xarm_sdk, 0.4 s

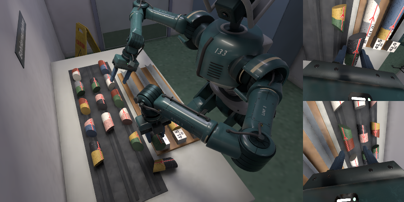R 470 -196 110, 48 1 -88, 88 1 48, 56. L 437 175 107, -10 -1 -100, -100 0 10, 41. Base. Camera 623 591 732, -27 -66 -70, -92 39 -1
right.set_servo_cartesian([470.0, -195.8, 110.5, 151.4, -0.1, 90.8])
right.set_gripper_position(435)
left.set_servo_cartesian([436.6, 175.3, 107.1, 174.4, -0.4, -90.2])
left.set_gripper_position(319)
base.move(0.0, 0.0, 0.0)

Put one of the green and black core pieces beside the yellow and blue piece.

right.set_servo_cartesian([469.7, -195.9, 110.4, 151.3, -0.1, 90.8])
left.set_servo_cartesian([343.4, 128.7, 107.1, 169.3, -1.0, -90.1])
left.set_gripper_position(243)
base.move(-0.1, -0.2, 0.0)
